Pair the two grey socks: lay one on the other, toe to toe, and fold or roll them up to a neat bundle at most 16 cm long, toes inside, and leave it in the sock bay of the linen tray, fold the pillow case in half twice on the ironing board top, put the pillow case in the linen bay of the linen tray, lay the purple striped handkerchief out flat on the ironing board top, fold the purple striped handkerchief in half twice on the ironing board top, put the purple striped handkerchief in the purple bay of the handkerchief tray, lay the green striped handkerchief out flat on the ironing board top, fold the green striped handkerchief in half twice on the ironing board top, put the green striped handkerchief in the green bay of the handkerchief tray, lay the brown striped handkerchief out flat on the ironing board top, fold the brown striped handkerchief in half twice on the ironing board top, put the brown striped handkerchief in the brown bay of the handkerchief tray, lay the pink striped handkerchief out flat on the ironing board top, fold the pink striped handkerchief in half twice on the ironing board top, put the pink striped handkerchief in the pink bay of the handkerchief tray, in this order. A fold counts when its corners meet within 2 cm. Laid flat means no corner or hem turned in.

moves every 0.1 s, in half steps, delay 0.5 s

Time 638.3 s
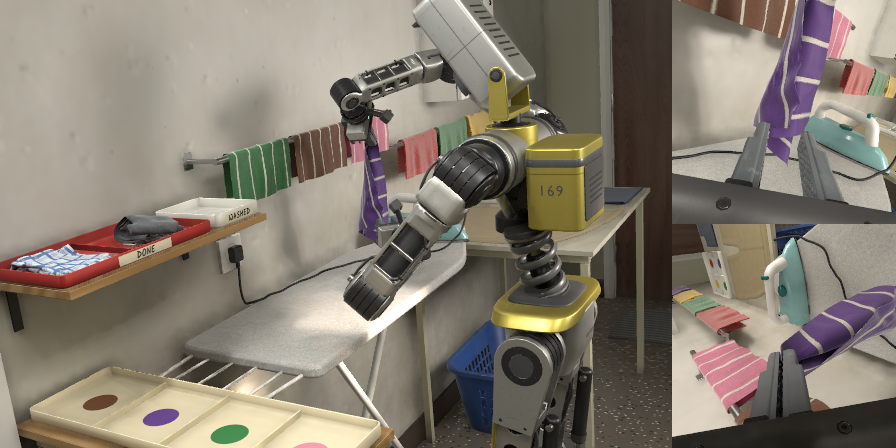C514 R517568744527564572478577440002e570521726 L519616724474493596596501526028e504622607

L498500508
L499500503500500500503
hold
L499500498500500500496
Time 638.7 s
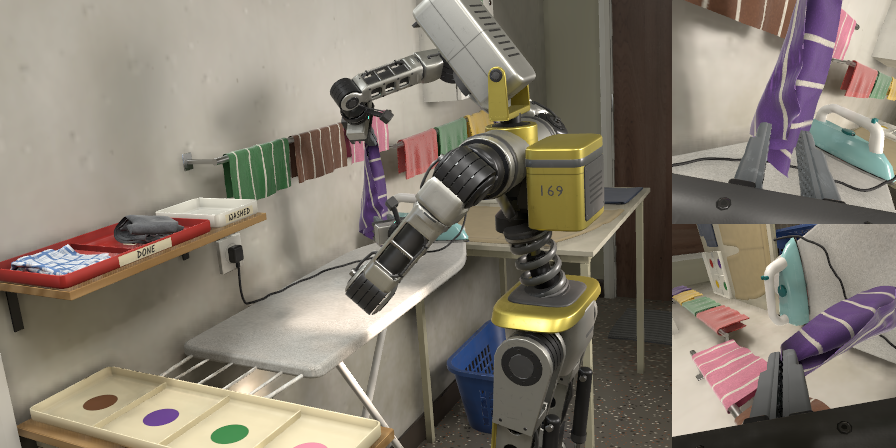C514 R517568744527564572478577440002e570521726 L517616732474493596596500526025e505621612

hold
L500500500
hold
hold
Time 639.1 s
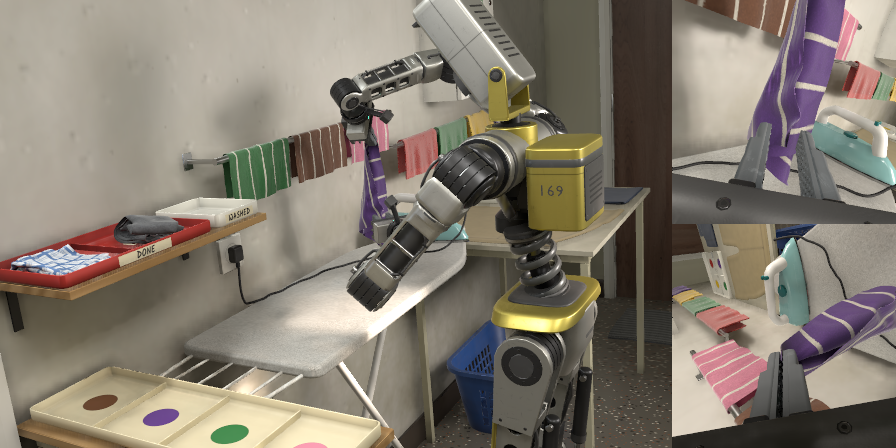C514 R517568744527564572478577440002e570521726 L517615733473493596596500527028e505621613

L499500503500500500488
L499500503498500501476
hold
hold
hold
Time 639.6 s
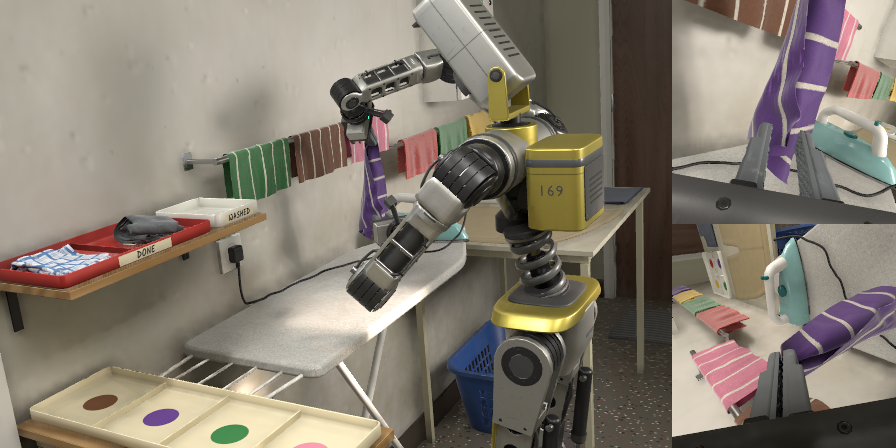C514 R517568744527564572478577440002e570521726 L517615733473493596596500527024e505621613

hold
hold
hold
hold
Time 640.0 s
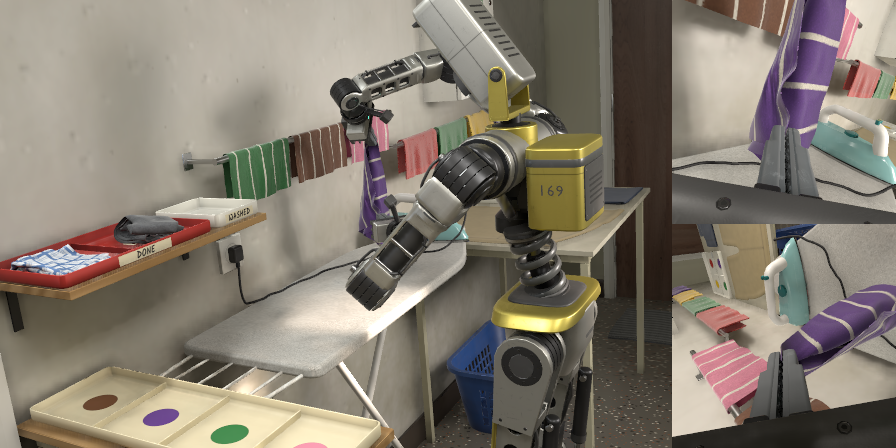C514 R517568744527564572478577440002e570521726 L517615734473493596596500527002e505621614

hold
hold
R501500497500496500500 L500498493500508500500
R501502495500490500500 L502498483498518501500
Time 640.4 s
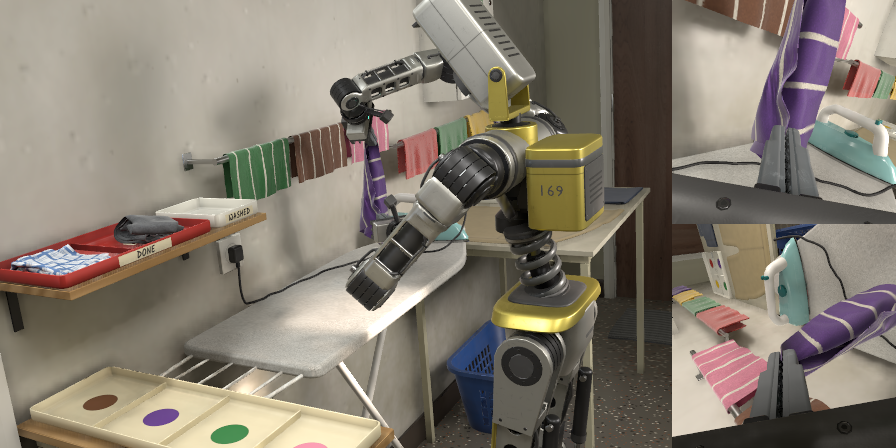C514 R517568744527564572478577440002e570521726 L517615733473493596596500527002e505621614

R502502492500486500500 L499498475496526500500
R504504491500484500500e518488503 L498496469496530500500
R504506491498482501500 L496492465496532500500
R506506490498480501500 L493492465496534500500
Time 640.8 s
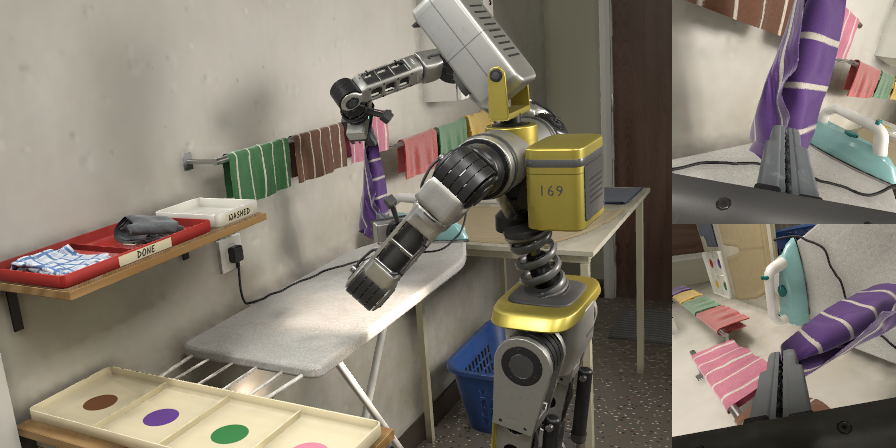C514 R517568744526564572479577440002e570521727 L517615733475494597597500525002e504621613

R504506491500480500500 L492492466496534500500
R504508491500482500500 L490492467496534500500
R501508490499482498500 L492492466497534502500
R499508491499482498500 L490490467497534502500
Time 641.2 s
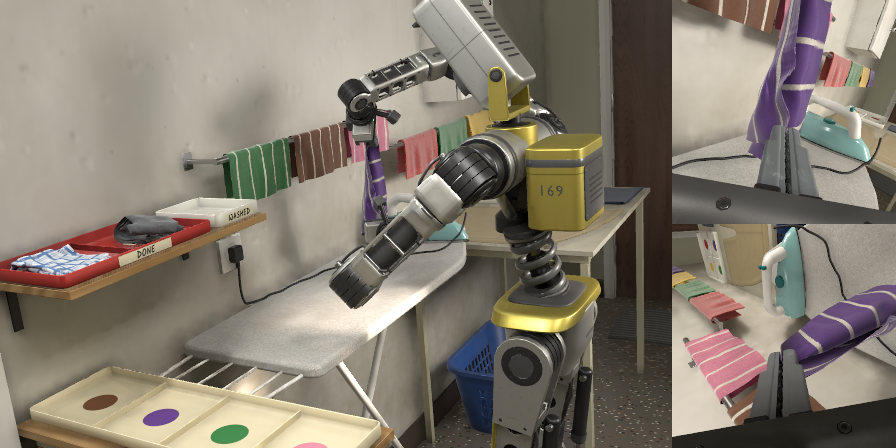C514 R518569742517564575486577437002e574519728 L516614726496497600600501504002e495614603

R501508490500482500500 L489490469494532501500
R499508491498480501500 L488488470494532501500
R498508492497480499500 L485486470495530503500
R498510492499480498500 L482486469494524506500
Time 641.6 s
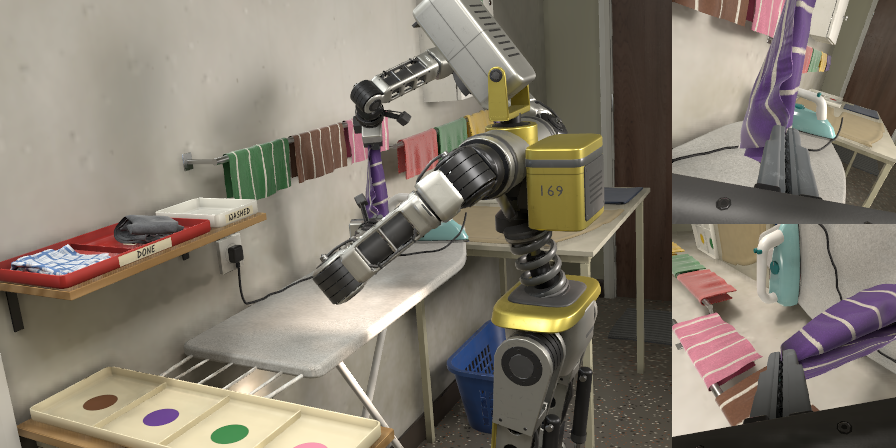C514 R518570740506564576496577436002e578518730 L514612718522500598598501478002e490609594

R495510491500476500500 L478484469488512516500
R493512492500474500500e519500510 L478482469486498524500
R493512492500474500500 L479478468485492527500
R492512491500474500500 L478476469485492527500
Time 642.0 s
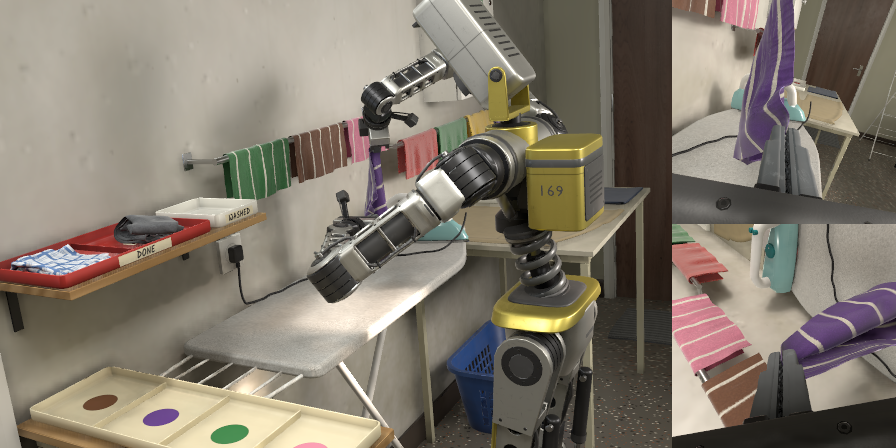C514 R518572738494565576505576435002e581518733 L511610711544505590590501456002e488606590

R491514489497474499500 L471474470485492530500
R494516490499474498500 L469474470485492530500
R494516490500474500500 L470474471486490529500e493398479
R494516490500474500500 L473476474485490527500
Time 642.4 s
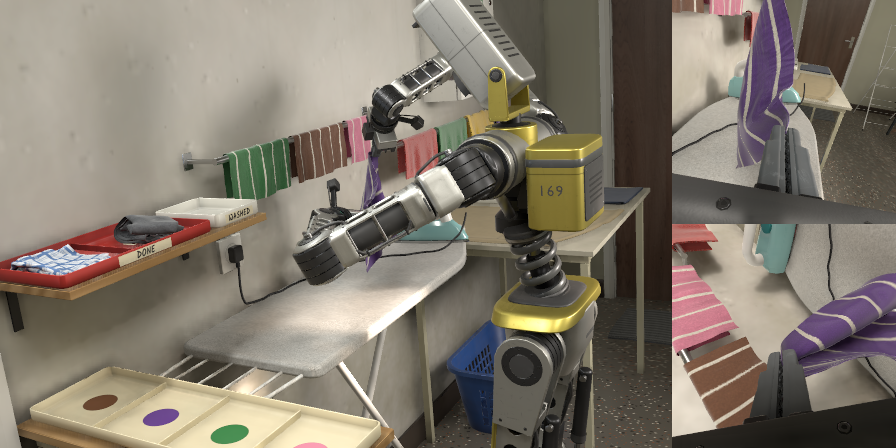C514 R517575736480565574518576438002e585519735 L506606704544520588588511453002e481592584

R495516491499476498500 L474478476484492528500
R493516492499476498500 L476482479485492530500
R492514493498476501500 L477484483485492530500
R493512495498478501500 L475486489485490527500e516426507
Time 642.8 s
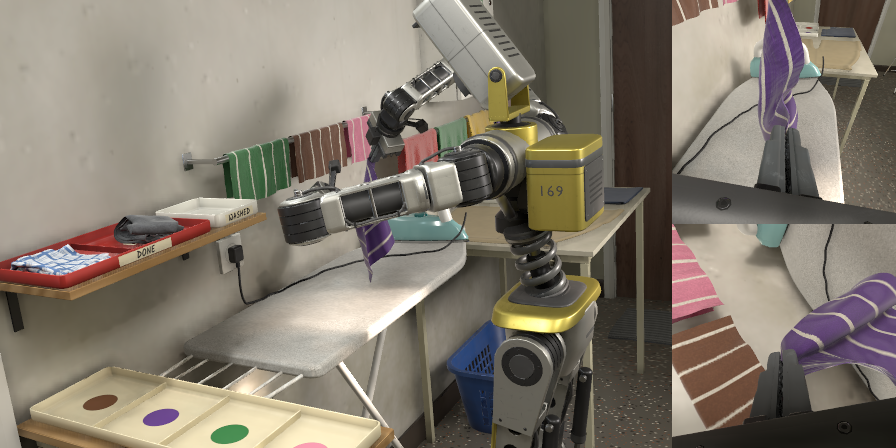C514 R515578734466565568530576442002e589521739 L500600698531538587587525458002e478570578

R487514498500478500500e513510511 L472488491485490527500
R482516501500478500500 L470488492485490530500
R479514500500480500500 L468488493485490530500
R480512502499480498500 L466490497485492527500
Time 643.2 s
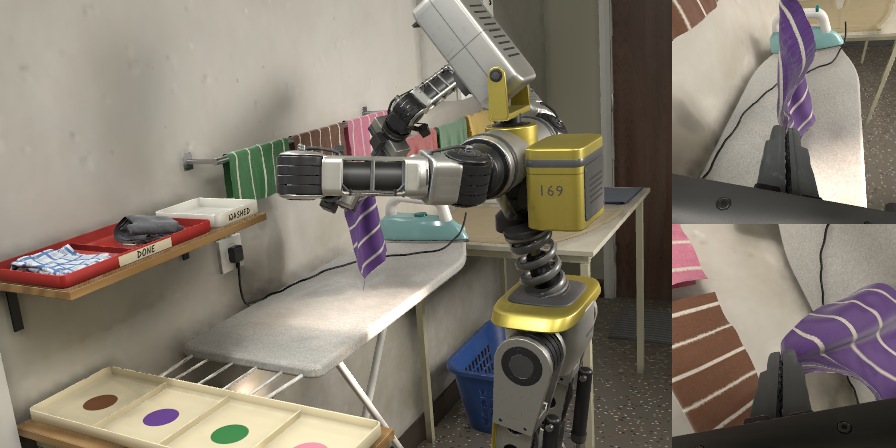C514 R514581732455566560540575448002e593524742 L494596693515553583583539460002e479552577

R478514506499478498500 L466492501485492527500
R475516509500478500500 L465494504485490530500
R474516508500480500500 L464494505485490530500
R473516506500480500500 L466496506486490529500
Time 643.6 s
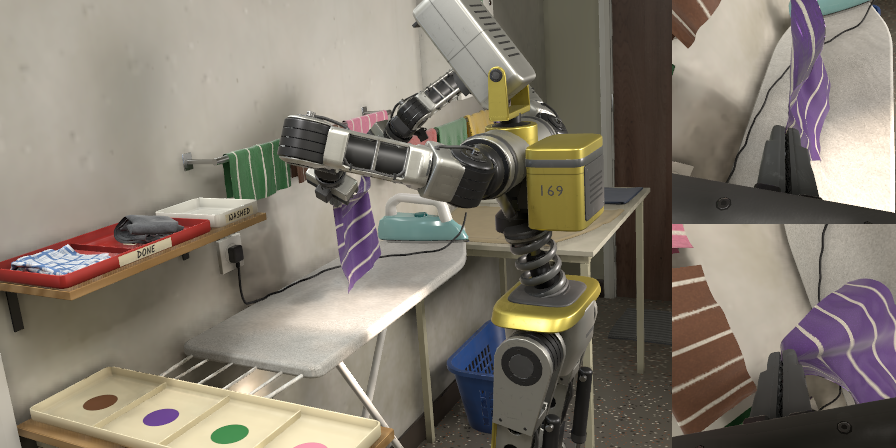C514 R510585732446566552548575455002e595527745 L488593691496564577576552460002e483540579

R472516507500480500500 L466500508486490529500
R471518510500480500500 L465506511486492529500
R470518515498480501500 L464508514486492529500
R470516515498482501500e499512505 L464508514485490527500e512484553
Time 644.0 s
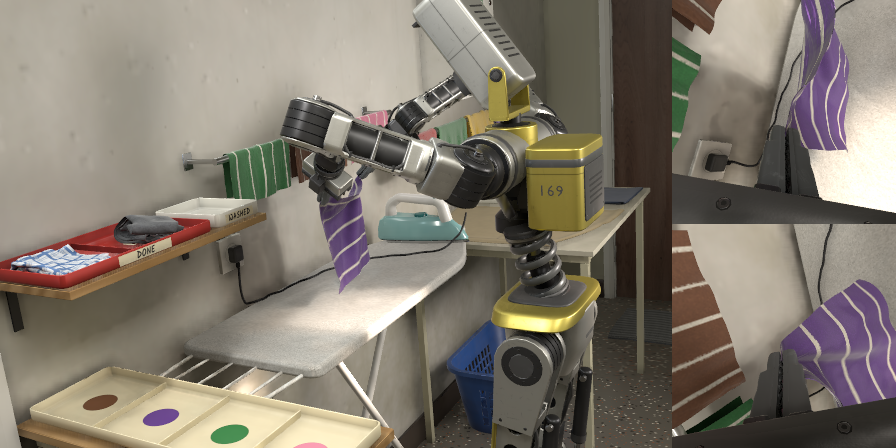C514 R505588734439567542556575463002e597531748 L480592692477569568566563459002e484534585

R475512512500486500500 L472508511489492520500
R482508508500490500500 L480506509493496516500
R490504503500494500500 L490504506496498509500
hold
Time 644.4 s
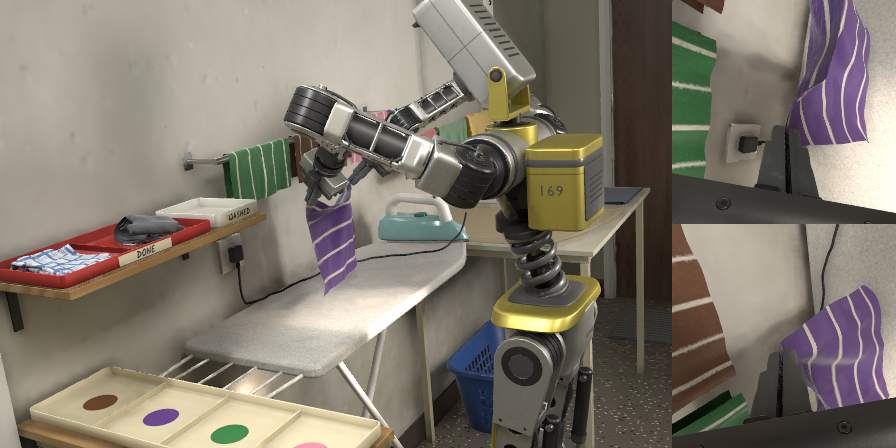C514 R498592736433567532560574472002e597535750 L472593694458569559554571456002e486530594

L502500499
hold
hold
hold
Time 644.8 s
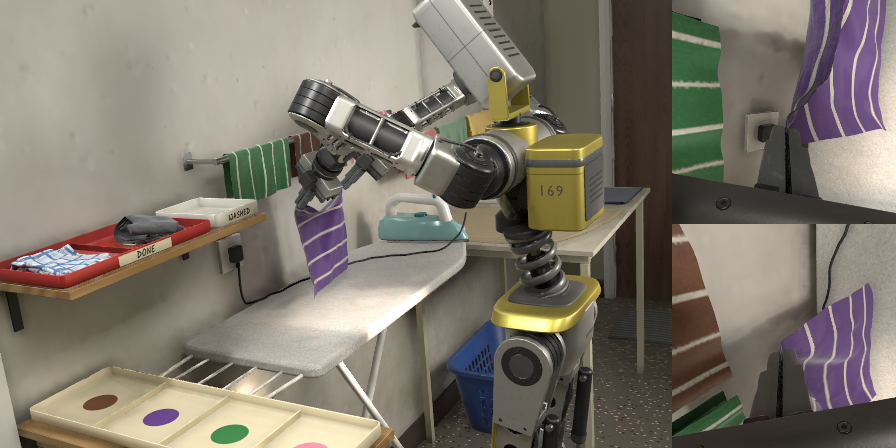C514 R494594738430567526562574476002e596537751 L468594696447567552548574453002e488529601

hold
hold
hold
hold
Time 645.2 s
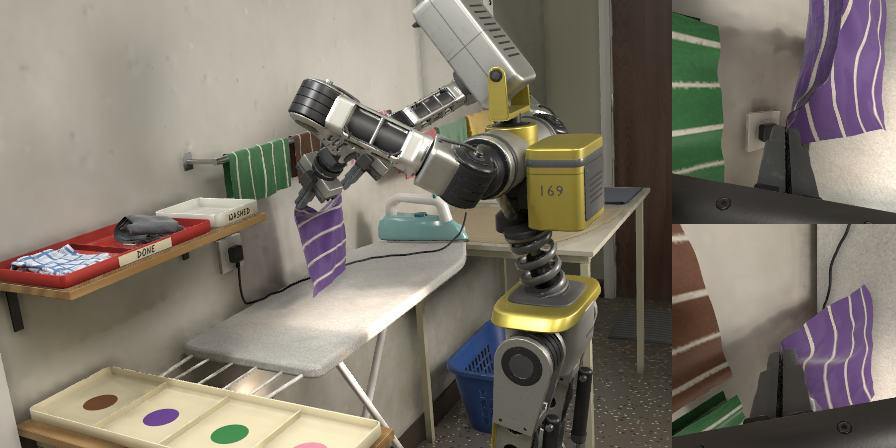C514 R494594738430567526562574477002e596537751 L468594696447567552547575453002e488529601

hold
hold
hold
hold
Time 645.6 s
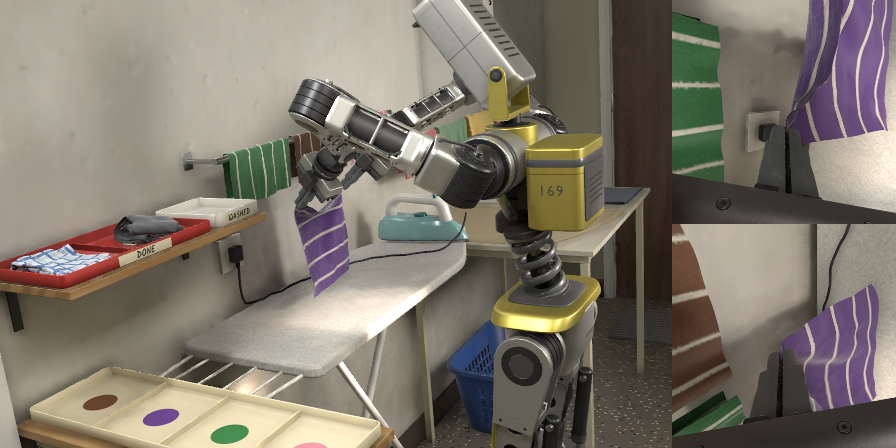C514 R494594738430567526562574476002e596537751 L468594696447567552548574453002e488529601

hold
hold
hold
hold
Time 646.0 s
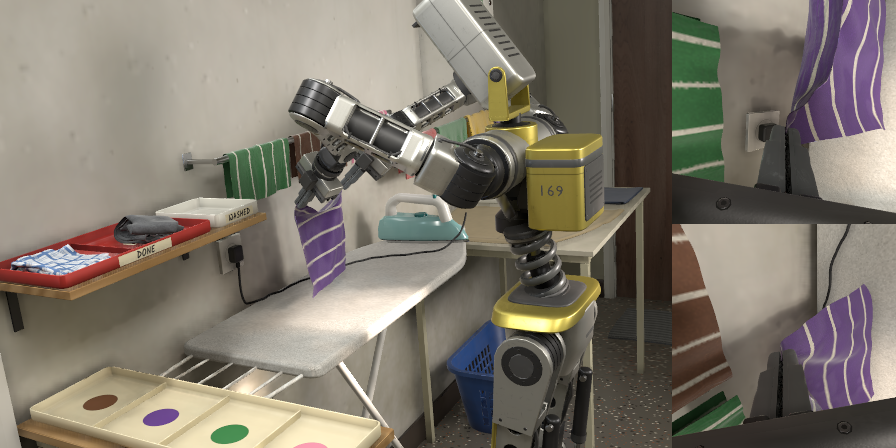C514 R494594738430567526562574476002e596537751 L468594696447567552548574453002e488529601

hold
hold
hold
hold
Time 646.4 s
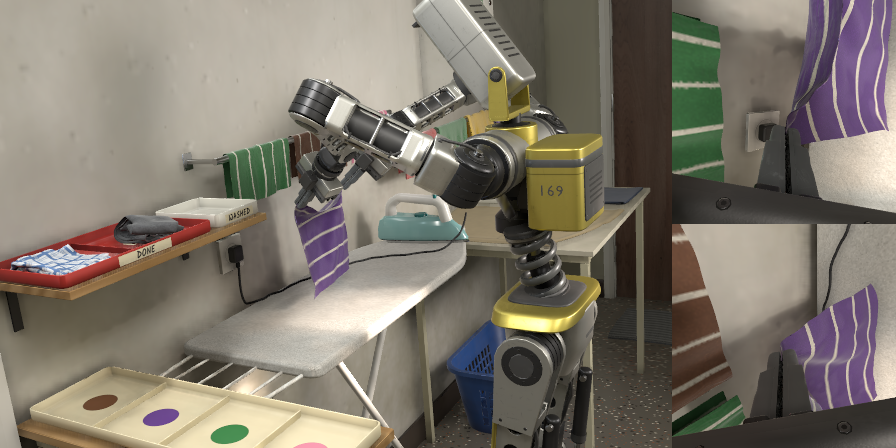C514 R494594738430567526562574477002e596537751 L468594696447567552548574453002e488529601

hold
hold
hold
hold
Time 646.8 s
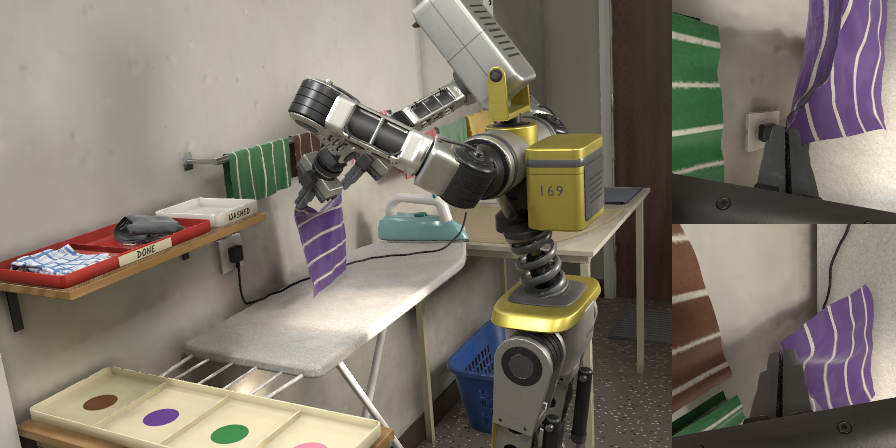C514 R494594738430567526562574477002e596537751 L468594696447567552548574453002e488529601

hold
hold
hold
R495500512502500503500 L492502509504500502500
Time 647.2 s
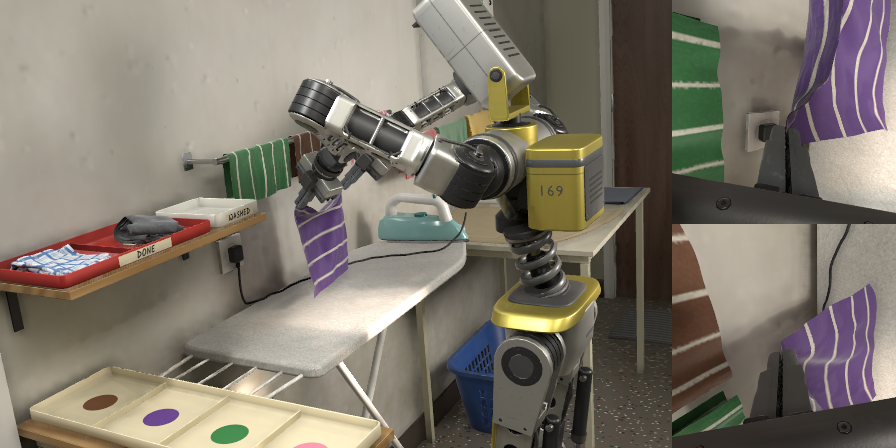C514 R494594738430567526562574476002e596537751 L468594696447567552548574453002e488529601

R487502526505498509500 L481502520507502508500
R476506539505496513500 L471504530510502510500
R468508544506496518500 L464506537512502514500
R464510542506496519500 L459510537515504514500
R462514538506496519500 L458514536515504514500e488536519
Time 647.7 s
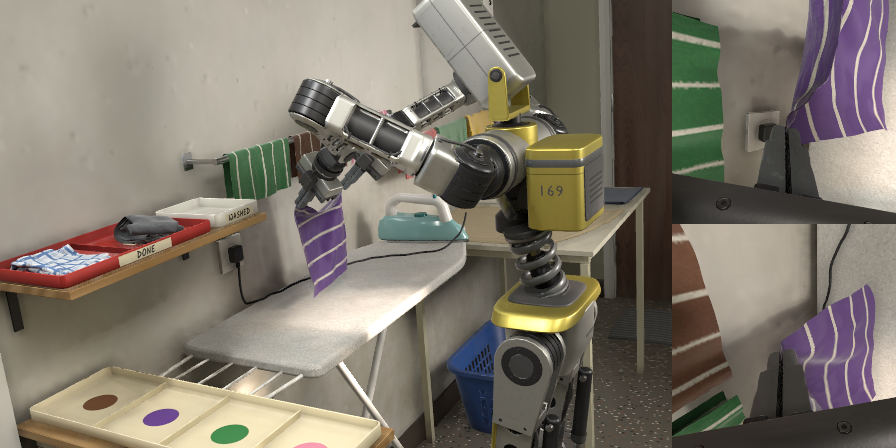C514 R494594739430566527562575477002e596537751 L467594697447566553547575454002e487529602

R463522533507498517500 L460522530511502512500
R472530523504500511500 L471528521508500509500
R503528501501500502500 L502526499503500501500
R535520480498500492500e515494503 L534522476494500494500
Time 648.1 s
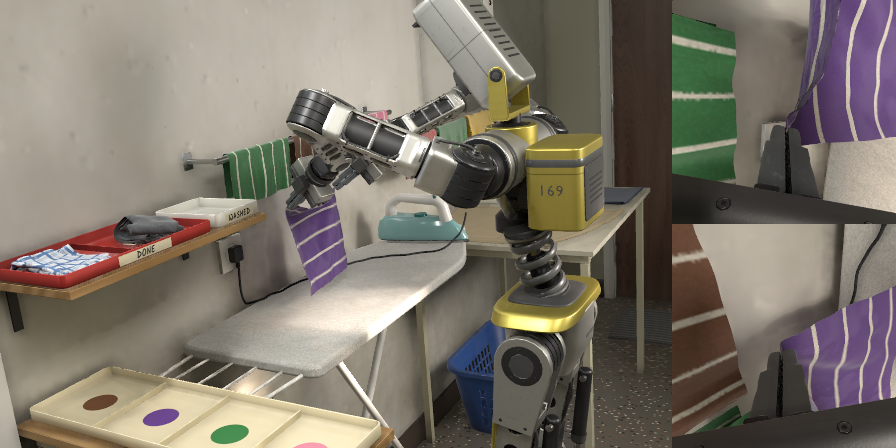C514 R487595748422556527553583482002e596543754 L460596704442556560539583460002e485536606

R550516471496500489500 L548518468491500492500
R549520469497500490500 L548518470492500493500
R546526471497500490500 L546522471493500492500
R545526474497500490500 L546526471493500492500e501492495
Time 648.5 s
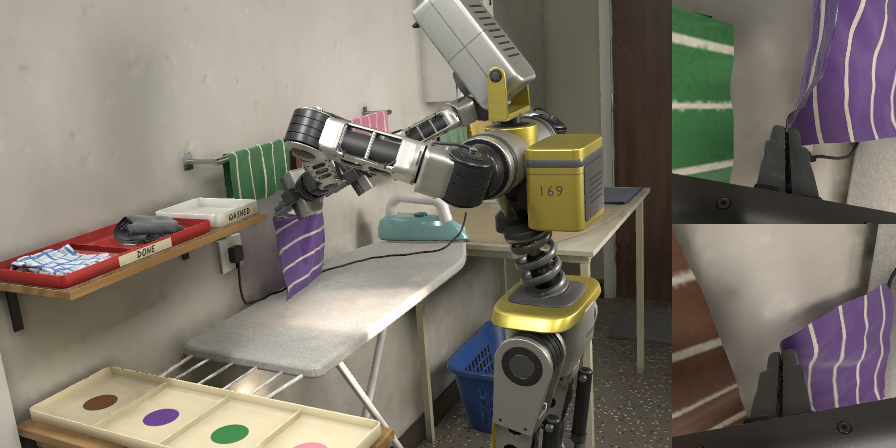C514 R482601752418549528547587485002e594551755 L454601708440549563534587465002e483543609

R542526473498500492500 L546528471494500494500
R539532475499500494500 L542532473495500496500
R537538476499500494500 L539536475495500496500
R535540477499500494500e516528507 L536538479495500496500
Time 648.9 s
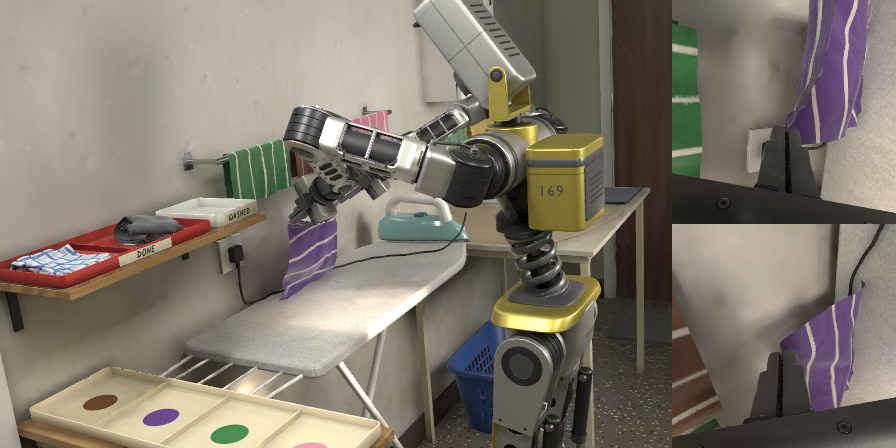C514 R493606746422556526553583482002e599550756 L465606701443556560539583459002e483541606

R536540479497500495500 L535540480495500496500
R536540479497500495500 L532544479495500496500
R534540478499500494500 L531544478496500498500
R531544478 L532544475496500498500e497520511
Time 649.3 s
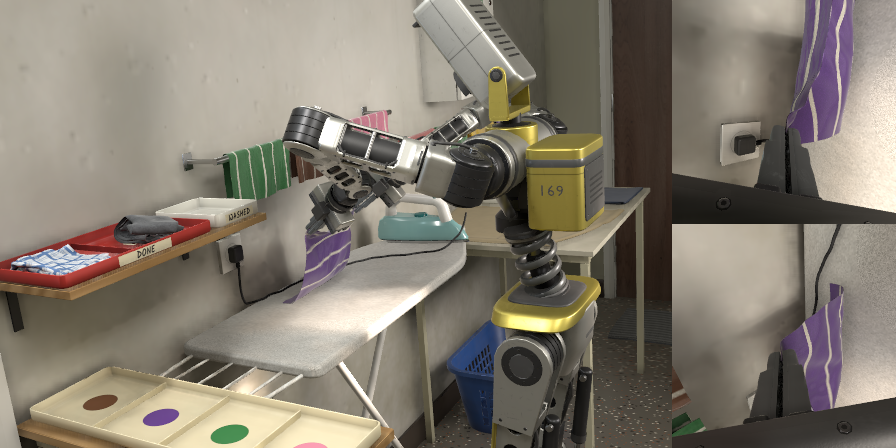C514 R502613740425560526557580481002e603553757 L474612695445560558542580456002e482542606

R532544479498500497500 L533542477496500498500
R535544480 L532542479
R534542478499500498500 L532542479499500498500
R531540478501500497500 L535544480498500497500
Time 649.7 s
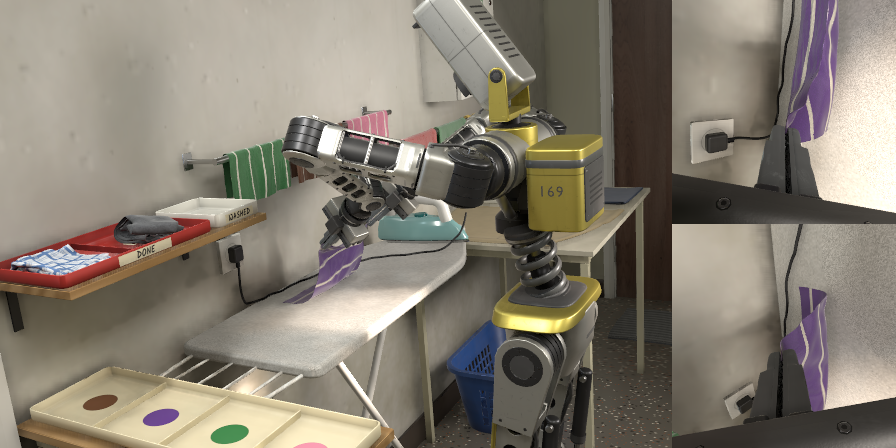C514 R510622735427564525561577480002e606558758 L482622691447564556544577454002e481547607

R532540479500500496500e510536501 L533542481e494548506
R535544477 L532542479497500499500e493554500
R535544477 L531540478
R534540478 L531540478499500498500
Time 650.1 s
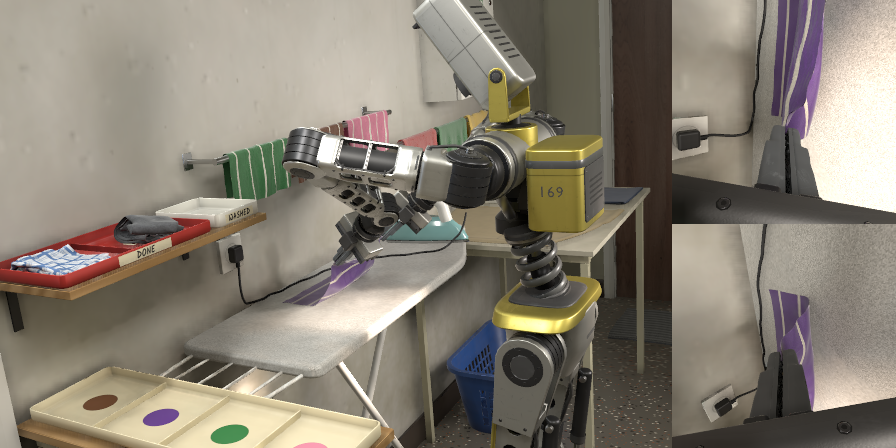C514 R518631730428565524562576479002e607565759 L489631686448565555545576453002e480553610

R533540481499500498500 L532540479e499556498
R533542481e510528494 L534540478
R535540480e514530492 L535536477e506552503
R536536479 L538534478e507558496
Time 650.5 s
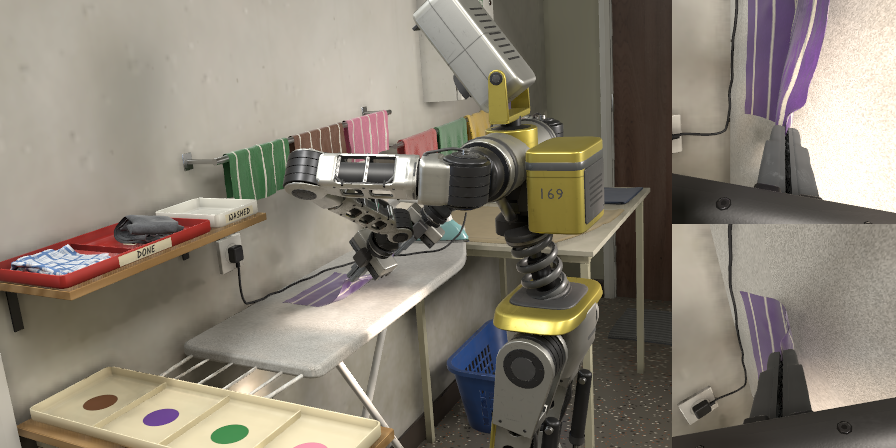C514 R525641726429567524563575479002e610573759 L496641681448567554546575452002e479564612

R531528482 L530530480e507554492
R520512486 L520516486
R509504492 L510506494e501518495
R503502498
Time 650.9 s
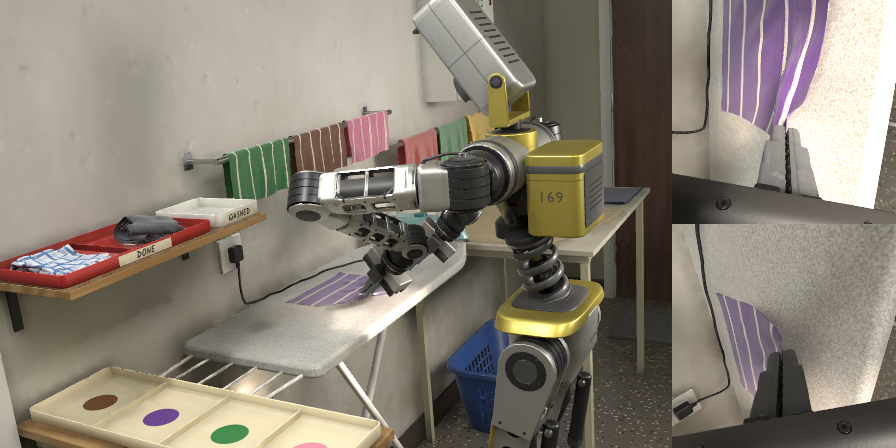C514 R532649721430567524564574479002e612580758 L504649676449567554546574452002e480575612

hold
R500500500
hold
R500500500500500500514 L499500498500500500514
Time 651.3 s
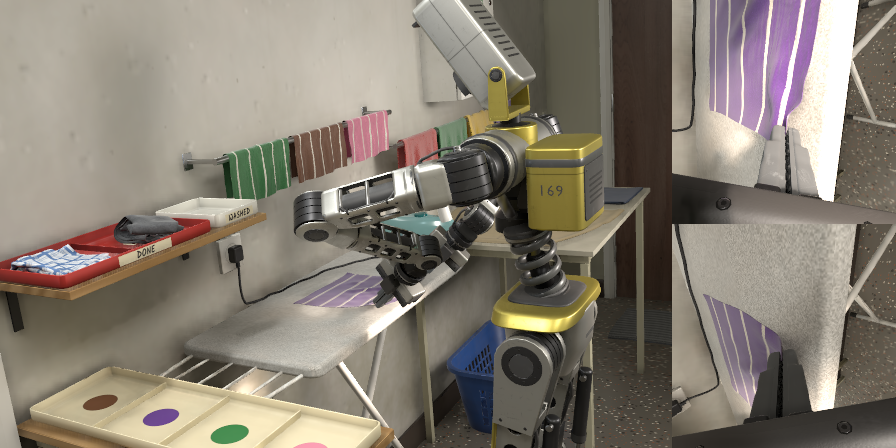C514 R537653718430567524563574479002e613583757 L509653673449567554546574452002e481584611

R505500504500500500506 L498500492500500500507
R512498509500500500505 L497498488500500500514
R522498510 L501496478e497508474
R530498508e548498495 L504496470500500500517e496516461
R534496511497500495503 L501496465495498496500
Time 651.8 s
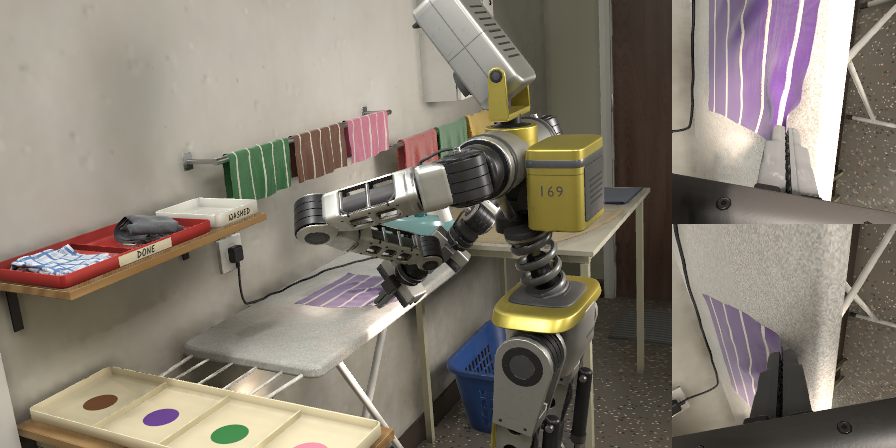C514 R537653718430567524564574479011e613583757 L509653673449567554546574452002e481584611

R532494516496502489505 L495492464492498491500
R524488521494504485500 L488488468490496487500
R516482523491506480500 L485484474486494483504
R506476522490508478500 L483478487483494482500
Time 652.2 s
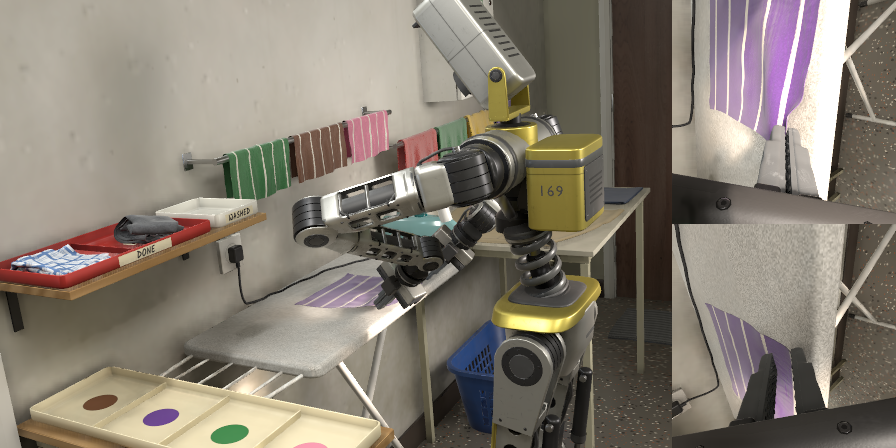C514 R542653720430567524564574479016e621582757 L509653668449567554547574452019e480586605

R498474520490506478504 L483474494486494483500
R492474518490506478500 L481474499486492483500
R488476516491506480500 L481474504485492481504
R483478514490506478500 L480478509485494481500
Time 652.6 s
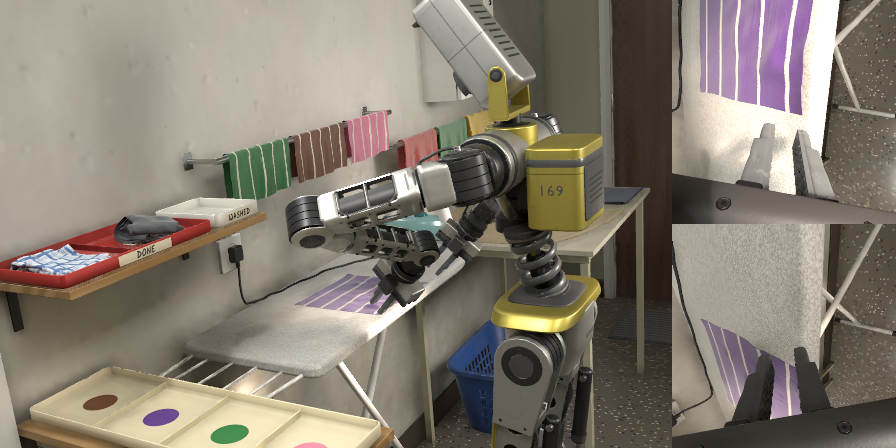C514 R548650724439576522571565473021e629576756 L507650661454576546555565448023e478580597

R478480515490508478503 L478480515485494481500
R476482514491506480500 L477482516486494483500
R477484516491506480500 L477484516487494485503
R477486516492506482500 L475488517488494486500
